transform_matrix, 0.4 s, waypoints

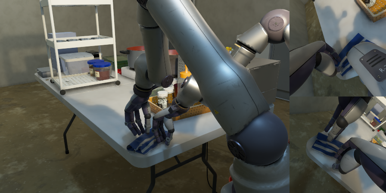R 445 277 18, -7 3 -100, 85 53 -4, 20, tips 16 33 137, 24 69 138, 6 70 138, -13 70 134. L 446 351 69, -29 -13 -95, -83 -46 32, 17, tips 17 -35 137, 24 -68 138, 6 -68 138, -13 -68 134. Camera -368 519 481, 93 -20 -32, -22 -98 -3
right matrix: -0.527 0.847 -0.070 0.445 0.847 0.530 0.028 0.277 0.061 -0.045 -0.997 0.018; gripper: 0.020; thumb: 0.016 0.033 0.137; index: 0.024 0.069 0.138; middle: 0.006 0.070 0.138; ring: -0.013 0.070 0.134
left matrix: 0.481 -0.825 -0.295 0.446 -0.876 -0.465 -0.130 0.351 -0.030 0.321 -0.947 0.069; gripper: 0.017; thumb: 0.017 -0.035 0.137; index: 0.024 -0.068 0.138; middle: 0.006 -0.068 0.138; ring: -0.013 -0.068 0.134

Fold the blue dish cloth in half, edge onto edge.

right matrix: -0.528 0.846 -0.078 0.444 0.847 0.531 0.026 0.276 0.063 -0.052 -0.997 0.014; gripper: 0.023; middle: 0.005 0.077 0.140; ring: -0.013 0.069 0.134
left matrix: 0.488 -0.827 -0.279 0.446 -0.872 -0.473 -0.123 0.352 -0.030 0.304 -0.952 0.074; thumb: 0.017 -0.034 0.137; middle: 0.005 -0.069 0.138; ring: -0.014 -0.068 0.134
